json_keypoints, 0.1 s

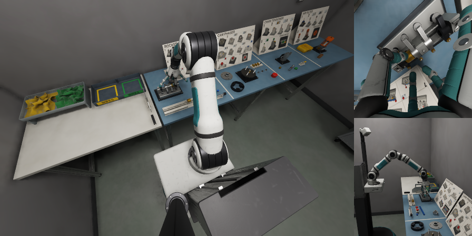R 695 -94 103, 16 9 -98, 99 -5 16, 44, tips 0 -31 146, 113 -36 129, 18 25 147, -16 22 145, -113 -37 129. Base. Camera 4 160 783, 46 -20 -87, -39 -92 0
{"arm": {"points": [675.5, -104.5, 220.6, 663.5, -92.1, 97.7, 726.2, -95.1, 107.7], "thumb": [0.0, -30.7, 146.1], "index": [112.5, -36.4, 128.8], "middle": [18.3, 25.4, 146.6], "ring": [-16.3, 22.0, 145.4], "little": [-113.0, -36.9, 129.0]}, "base": [0.0, 0.0, 0.000]}

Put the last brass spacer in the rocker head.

{"arm": {"points": [676.7, -104.2, 232.4, 663.7, -91.7, 109.4, 728.2, -94.8, 119.6], "thumb": [0.0, -30.7, 146.8], "index": [112.1, -36.4, 129.2], "middle": [18.3, 25.9, 146.5], "ring": [-17.7, 23.9, 146.0], "little": [-113.9, -36.6, 128.1]}, "base": [0.1, 0.2, 0.001]}
